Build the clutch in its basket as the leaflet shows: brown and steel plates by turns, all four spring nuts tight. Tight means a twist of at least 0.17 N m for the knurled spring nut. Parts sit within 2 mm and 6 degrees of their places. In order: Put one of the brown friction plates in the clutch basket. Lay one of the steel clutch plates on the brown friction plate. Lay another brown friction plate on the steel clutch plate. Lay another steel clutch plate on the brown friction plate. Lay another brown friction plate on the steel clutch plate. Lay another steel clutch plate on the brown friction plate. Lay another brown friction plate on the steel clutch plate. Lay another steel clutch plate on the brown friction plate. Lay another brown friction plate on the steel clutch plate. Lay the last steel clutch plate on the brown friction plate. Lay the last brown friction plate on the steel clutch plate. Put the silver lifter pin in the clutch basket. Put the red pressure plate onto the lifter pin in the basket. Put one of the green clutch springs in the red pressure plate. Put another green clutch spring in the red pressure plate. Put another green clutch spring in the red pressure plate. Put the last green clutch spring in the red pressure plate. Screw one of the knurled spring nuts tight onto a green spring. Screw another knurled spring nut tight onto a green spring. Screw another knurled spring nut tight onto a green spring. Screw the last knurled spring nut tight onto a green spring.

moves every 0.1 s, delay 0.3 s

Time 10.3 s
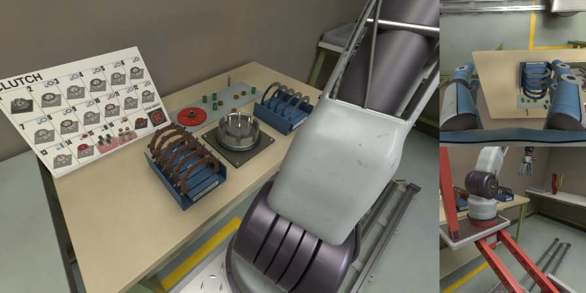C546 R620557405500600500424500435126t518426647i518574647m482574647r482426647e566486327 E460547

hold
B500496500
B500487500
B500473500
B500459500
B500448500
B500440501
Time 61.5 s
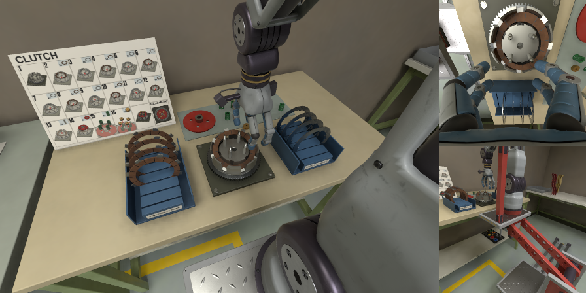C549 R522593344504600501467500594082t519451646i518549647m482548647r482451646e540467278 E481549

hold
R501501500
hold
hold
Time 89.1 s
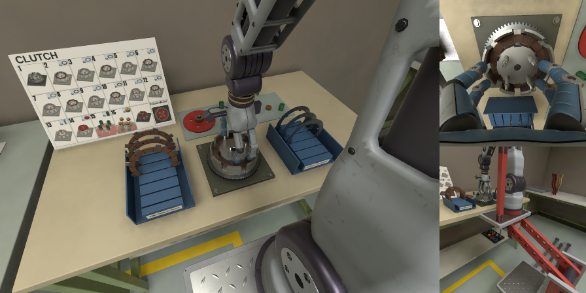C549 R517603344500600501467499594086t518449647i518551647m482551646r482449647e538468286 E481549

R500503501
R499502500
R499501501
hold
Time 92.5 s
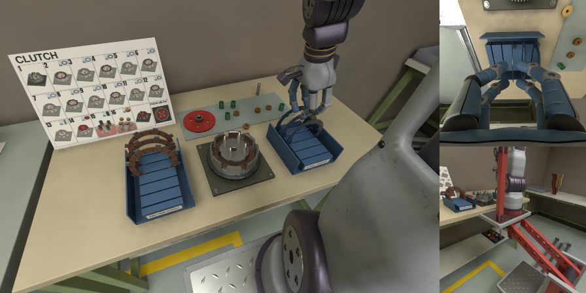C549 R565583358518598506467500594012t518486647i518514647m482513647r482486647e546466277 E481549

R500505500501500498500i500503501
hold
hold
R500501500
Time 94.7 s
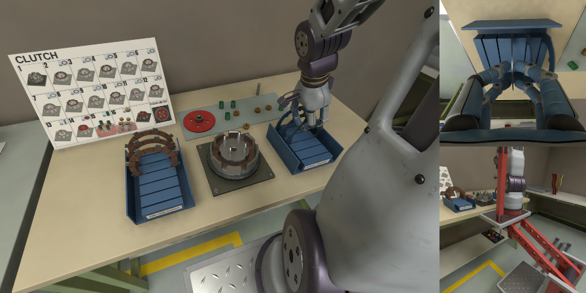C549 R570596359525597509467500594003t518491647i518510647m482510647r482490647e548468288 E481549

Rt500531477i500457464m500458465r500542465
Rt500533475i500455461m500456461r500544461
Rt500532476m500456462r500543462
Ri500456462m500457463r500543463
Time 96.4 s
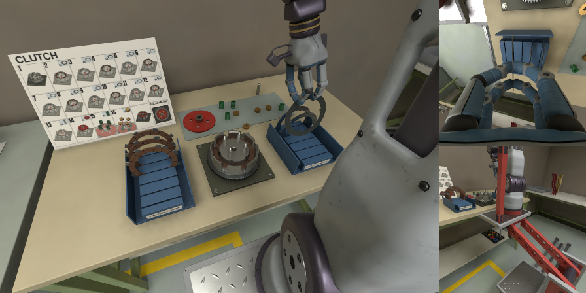C549 R558573359529592475472533590000t518495645i518506646m482506645r482495645e544469292 E481549

R464502501480503498500
R462507501480502498500
R460513502480502497500
R458517501481503497500
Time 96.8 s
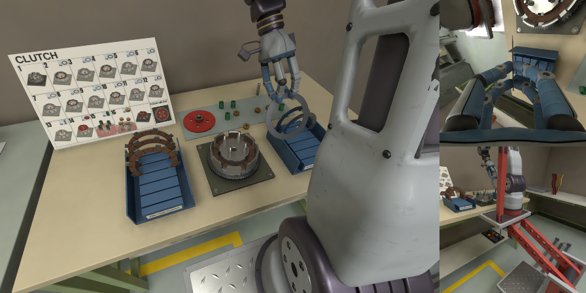C549 R543572359531581450477557579000t518495645i518506646m482506645r482495645e537475309 E481549

R457520502481503497500
R459522502481503498500
R461523503481503498500t500531478i500455461r500543464
R469525502483503498500
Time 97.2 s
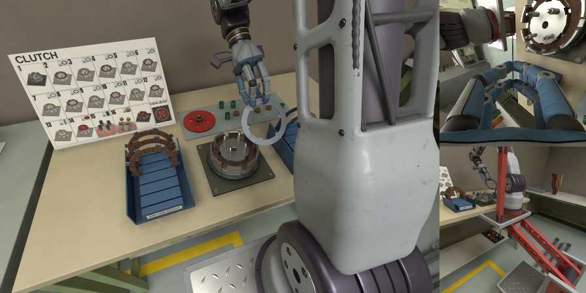C549 R528577358532566432481575564000t518495645i518506646m482506645r482495645e530484322 E481549

R478529501485502498500
R489530501489502499500
R496525500492501499500
R500516500
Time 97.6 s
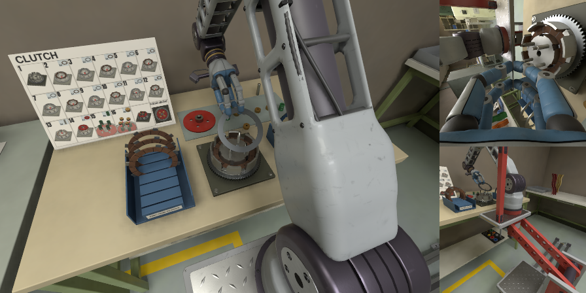C549 R513588359531544416487590542000t519495645i518506646m482506645r482495645e518503341 E481549

R500508500498500500500
R500503500
hold
hold
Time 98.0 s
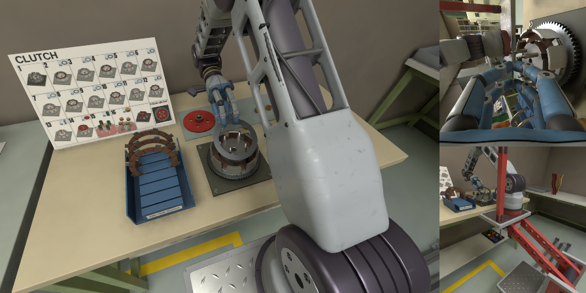C549 R512595359531537412488593535000t519495645i518506646m482506645r482495645e516510346 E481549

hold
R500503500
R500507499
R501512499
R501513499500501500500
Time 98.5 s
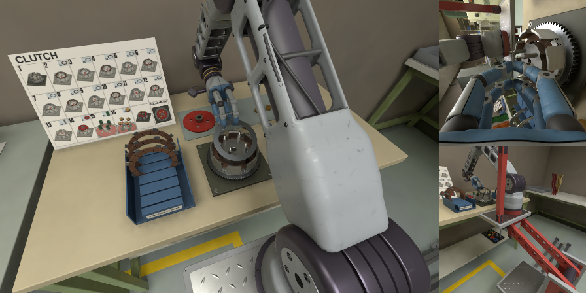C549 R512596359531537412488593535000t519495645i518506646m482506645r482495645e516510347 E481549

R501513499
R500510499t500524484i500463472m500465474r500535475
Rt500509496i500485493m500486494r500513494
R500502500t500499500i500500501m500500501r500501500
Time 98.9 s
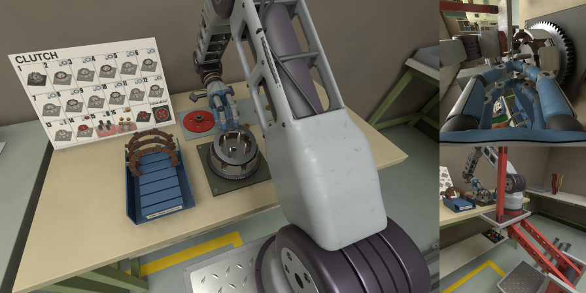C549 R512600358530537412488593535000t519495645i518506646m482506645r482495645e516513348 E481549

Ri500501500m500501500r500499500
Rt500500499
Rt500500499i500500499m500500499r500500499
Rt500499499i500501499m500501499r500499499
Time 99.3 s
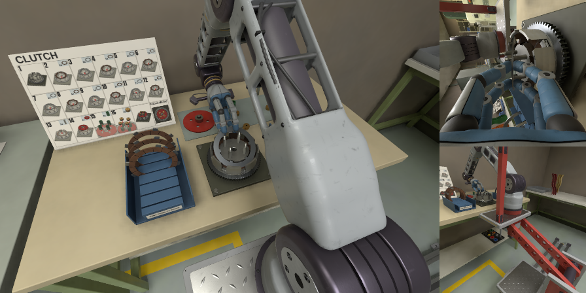C549 R512602358530537412488593535000t519493646i518508647m482508647r482493647e516514349 E481549

Ri500501499
R499500501i500501499
R498497506503500501500
R497494511506500502500
R496491514507500502500
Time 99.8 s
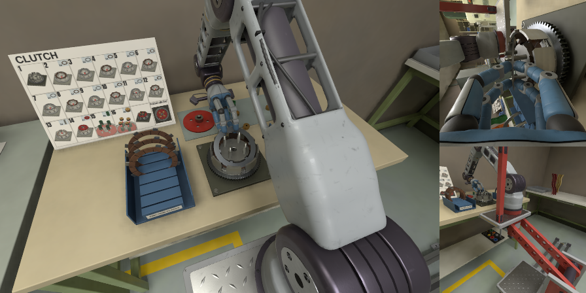C549 R512602358530537412488593535002t519492645i518509646m482509646r482492646e516514349 E481549

R495492513506500502500
R497494508t500499501i500501501m500500501r500498501
Rt500498501m500501501
R500500501t500498501r500498501
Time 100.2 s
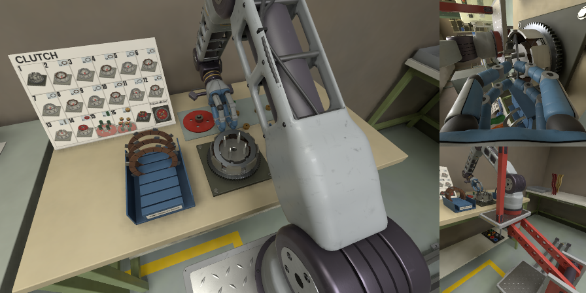C549 R511600363529544415486590541002t518492645i518510646m482510646r482491646e516511347 E481549

Rm500501500
Rt500499500m500501500r500499500
hold
Rt500499500r500499500
hold
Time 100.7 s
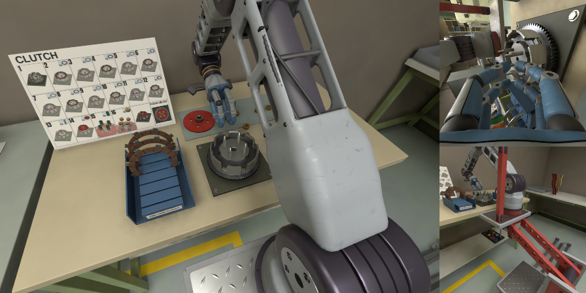C549 R510599364529546416485589543006t519489646i518511647m482511646r482489646e516511347 E481549

hold
R500492500504500501500
R500483500508500503500
R500472499513500504500
R498469498516500505500
R490469492518500506500
R480476485517500506500
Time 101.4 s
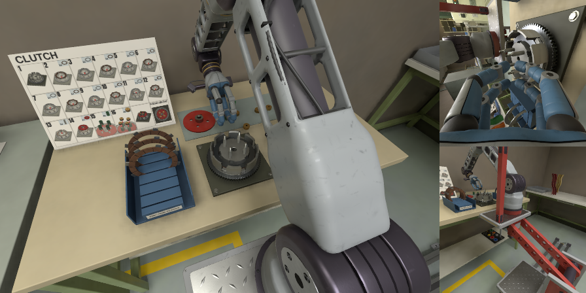C549 R510595364528552419483585549006t519489646i518511647m482511646r482489646e518504342 E481549

R467483476516500506500
R457489470515500505500
R452491467515500505500
R451492466514500505500
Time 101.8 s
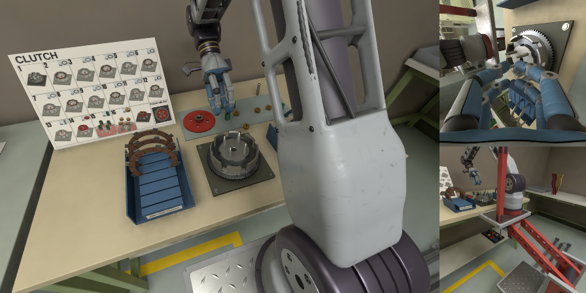C549 R505584361523572434477570568006t519489646i518511647m482511646r482489646e520488325 E481549

R451492465514500505500
R451493464514500505500
R452492464514500506500
R454493466514501506500
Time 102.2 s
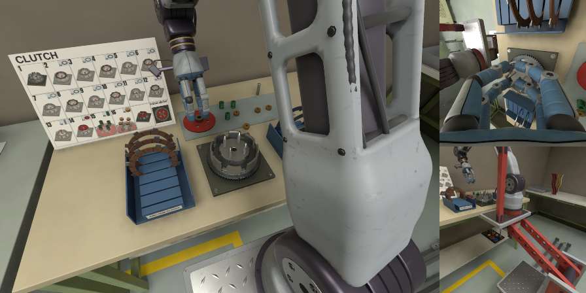C549 R485581347518585450472553580006t519489646i518511647m482511646r482489646e517479308 E481549

R461498472515501506500
R470504478516500506500
R483512486518500506500
R493518493518500507500
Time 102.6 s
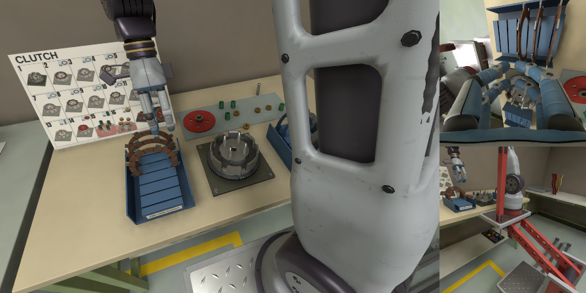C549 R466579334511594468469534589006t519489646i518511647m482511646r482489646e517473293 E481549

R500517497515500506500
R501513499511500504500
R500507499506500503500
R500503499503500501500
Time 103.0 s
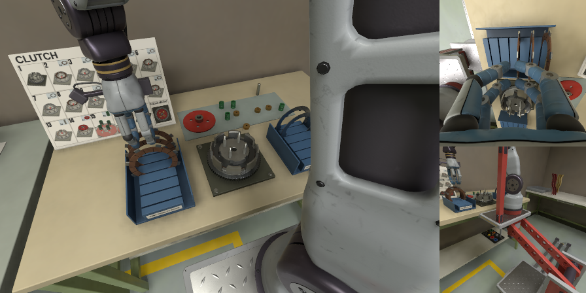C549 R460584329503600492467509594006t519489646i518511647m482511646r482489647e520470284 E481549

R500500500
hold
hold
R500504501
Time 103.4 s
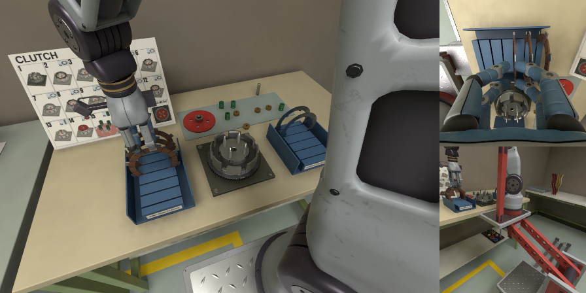C549 R460587329500600500467500594006t519489646i518511647m482511646r482489646e522470283 E481549

R500508502500500501500
R499512502
R500514502
R499514502
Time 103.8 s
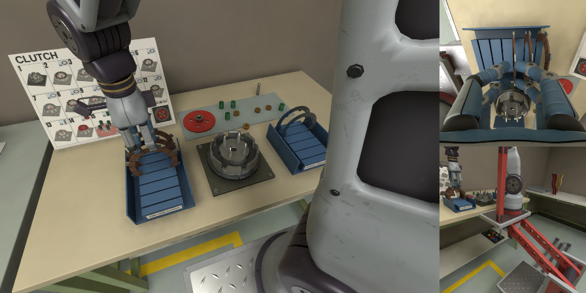C549 R460588330500600500467500594006t519489646i518511647m482511646r482489647e521470283 E481549

R500511501
hold
R500503501i500502501m500502501
Ri500503501m500503501
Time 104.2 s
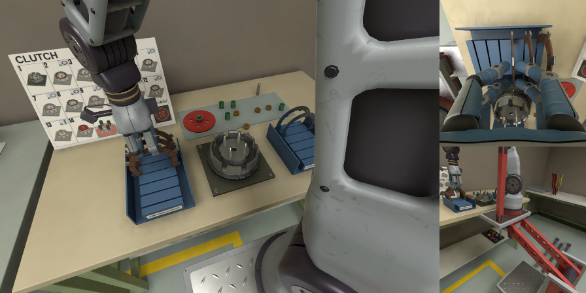C549 R460593330500600500467500594006t519489646i518511646m482511646r482489646e519471285 E481549

Rt500501501i500500501m500501501r500502500
Rt500504501i500497501m500497501r500505500
Rt500504500i500496500
Rt500506500i500496500m500496500r500505500
Rt500507496i500489495m500490495r500510495
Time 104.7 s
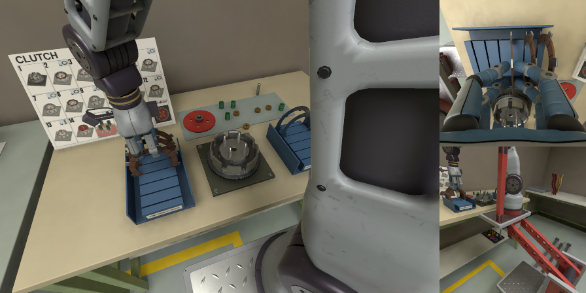C549 R460594330499600500467499594004t519489647i518509646m482509646r482489647e518471286 E481549

Rt500521488i500471482m500471482r500529482
Rt500531478i500457465m500457465r500542466
Rt500533476i500455460m500455461r500544462
hold
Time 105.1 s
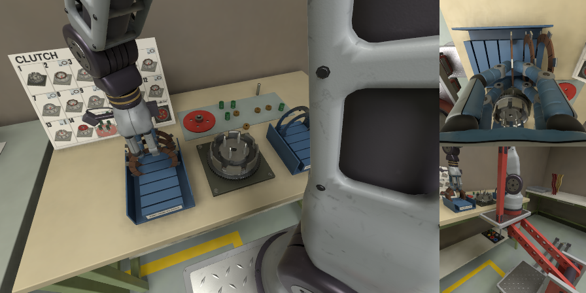C549 R460594330500600500467500594000t519492647i518507647m482507647r482492647e518471286 E481549

Rm500456462r500543464
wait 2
R500491501
R501482501
R500469501498500500500
R500462501496501499500
R504460503491503499500
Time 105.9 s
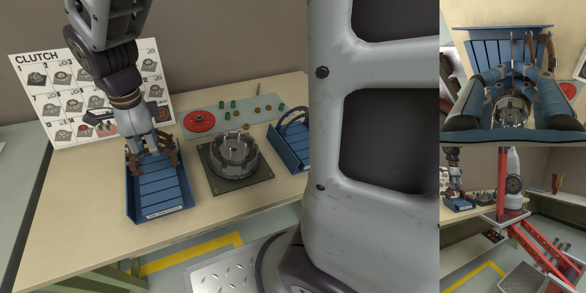C549 R460592331500600500467500594000t519494645i518506646m482506646r482494645e520471285 E481549

R511464506486504498500
R520476511482505497500
R527487515480505497500
R532497519480505497500
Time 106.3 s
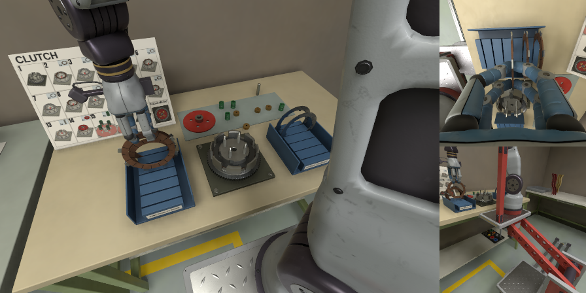C549 R461577331500600492469508595000t519494645i518506646m482506645r482494645e524469283 E481549

R534500521480505497500
R535501520480505497500
R535501519480506497500
R536503519480506497500
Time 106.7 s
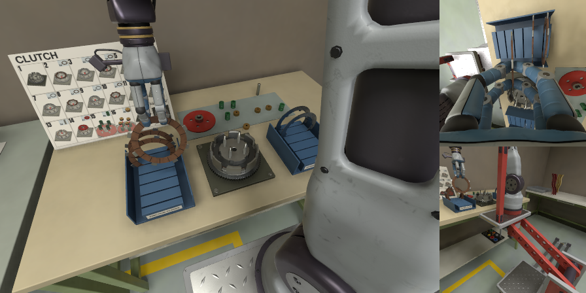C549 R472572337502594466477534591000t519494645i518506646m482506645r482494645e523472294 E481549

R536506521480505497500
R538510522480505497500
R540514523481505496500
R542518522481505496500
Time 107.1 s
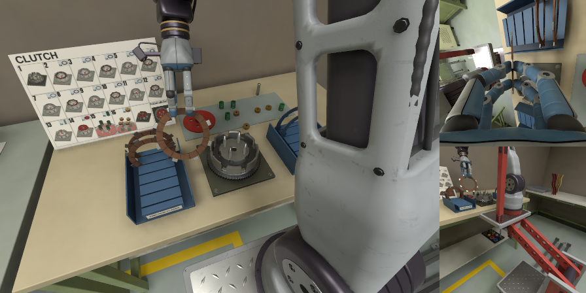C549 R484572343502583444484556582000t519494645i518506646m482506645r482494645e523476305 E481549

R542520521480505497500
R540522520480505497500
R536524520481505497500
R527528515484504498500
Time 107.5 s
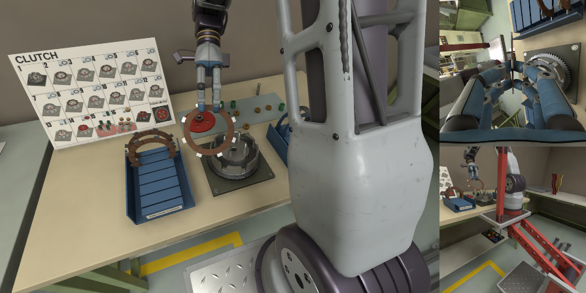C549 R502578353500562421493578562000t519494645i518506646m482506645r482494645e527489329 E481549

R518531510487503498500t500531478i500455461m500456461
R509528504490502498500
R503523501494501499500
R501513499497501500500
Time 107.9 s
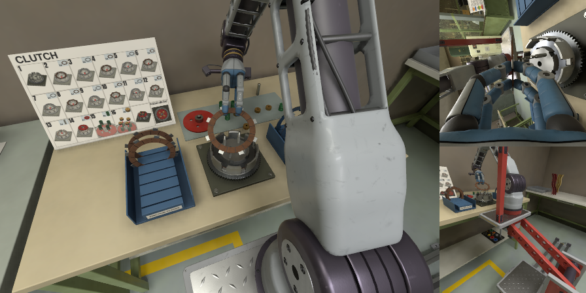C549 R515587359496541409500591541000t519494645i518506646m482506645r482494645e531504346 E481549

R500506500
R500501500
hold
hold
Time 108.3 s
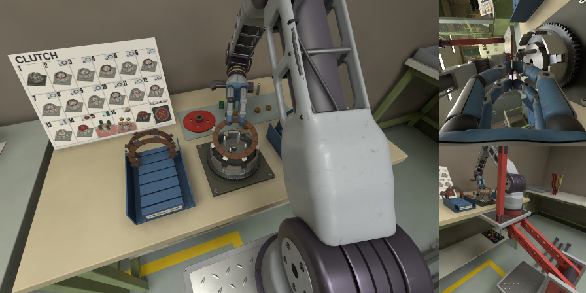C549 R517595360494533406502594533000t519494645i518506646m482505645r482494645e531510350 E481549

hold
R500504499
R500508499
R500512499499500499500
R500514500
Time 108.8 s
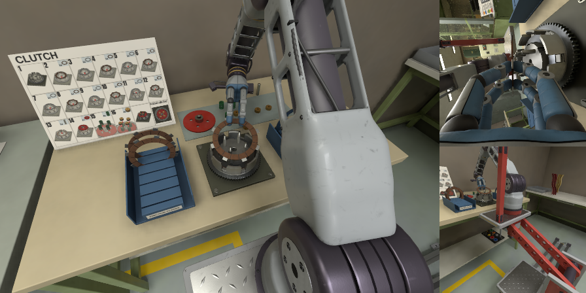C549 R517595360494533406502594533000t519494645i518506646m482505645r482494645e531510350 E481549

R499514500
R500510500t500524485i500463473m500464473r500535476
R500506500t500509496i500485493m500486493r500513494
Rt500499500i500500501m500499500r500501500
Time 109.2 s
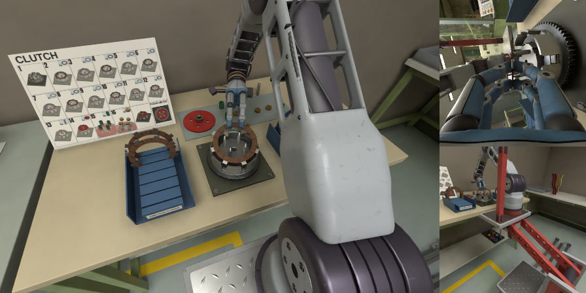C549 R517600360495533406502595533000t519494645i518506646m482505645r482494645e531514353 E481549

Ri500501500m500501500r500499500
Rt500500499
Rt500500499i500500499m500500499r500500499
Ri500501499m500500499r500500499
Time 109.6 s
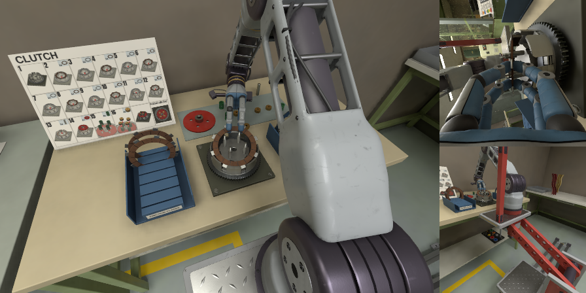C549 R517602360495533406502595533000t519492646i518507647m482507646r482492646e531515353 E481549

Rt500500499
R500500501
R500499504502499500500
R501497508504499500500
R501495512506500500500
R502494514506500499500
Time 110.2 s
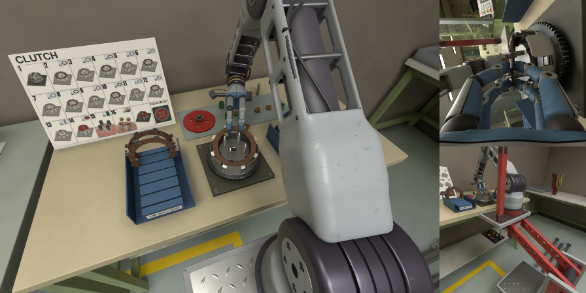C549 R517602360495533406502594533002t519491645i518508646m482508646r482491646e531514353 E481549

R501493513505500499500
R501493512503500500500
R501495507t500500501i500501501m500501501r500499501
R501499503501500500500t500499501i500502501m500502501
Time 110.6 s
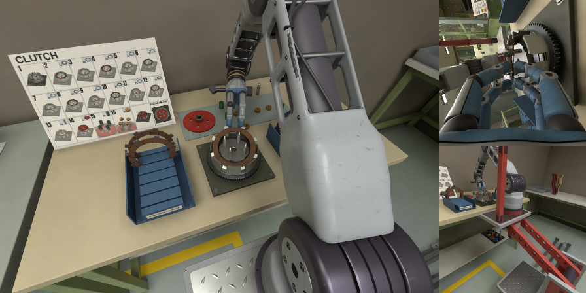C549 R517600365496540408503592540002t519491645i518509646m482509646r482491645e531513352 E481549

R500500500t500498501r500498501
Rt500498501m500502500
Ri500501500
Rm500501500
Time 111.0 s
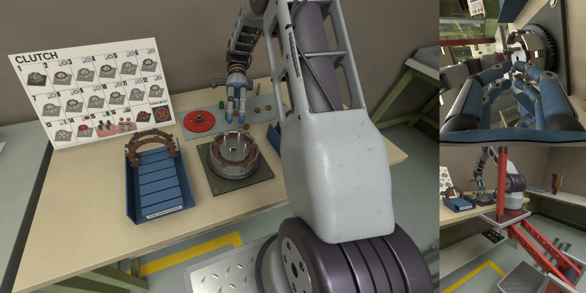C549 R518599367495542409503591542004t519490646i518510646m482509646r482490646e532512352 E481549

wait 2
R500493500503499500500
R500485500507497500500
R500475499512495499500
R501472499515493499500
R506471498518492499500
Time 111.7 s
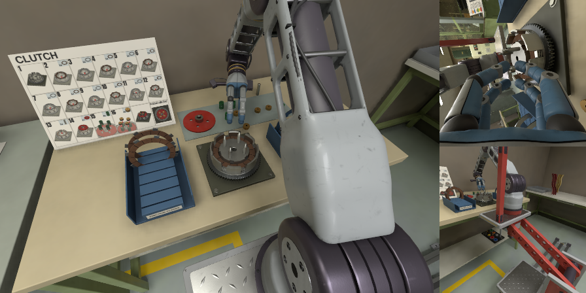C549 R517598367496543410502590543007t519489647i518511647m482511646r482489646e532511351 E481549

R513475499519492499500
R527481498519492498500
R540488498518492498500
R550493498518492499500
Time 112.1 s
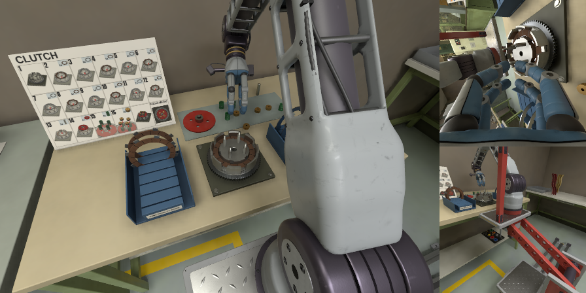C549 R519587367505563422498578563007t519489647i518511647m482511646r482489646e531494336 E481549

R554494499519492499500
R555495498519492498500
R555497498519492498500
R554498498519491498500
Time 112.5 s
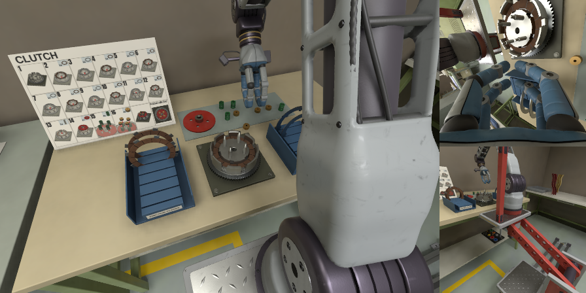C549 R536583367513580442491559580007t519489647i518511647m482511646r482489646e539482321 E481549

R550498497519491498500
R538501497519492498500
R525507498519492499500
R512513498519492498500
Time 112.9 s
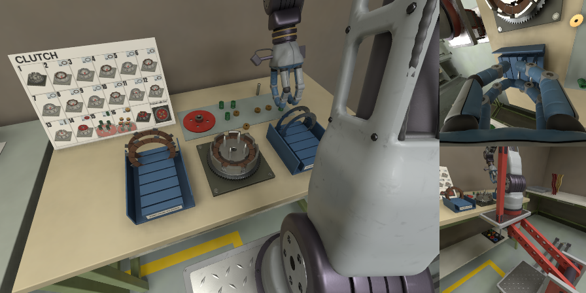C549 R556582367519591463484540590007t519489647i518511647m482511646r482489646e545476310 E481549

R504516498518492498500
R499514498515494499500
R499511499511495499500
R499506500506497500500
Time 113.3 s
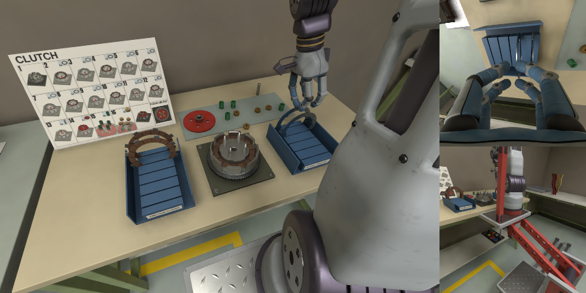C549 R568586367524597494473513595007t519489647i518511647m482511646r482489646e547470293 E481549

R499503500
R500501500501500500500
R500501500
hold
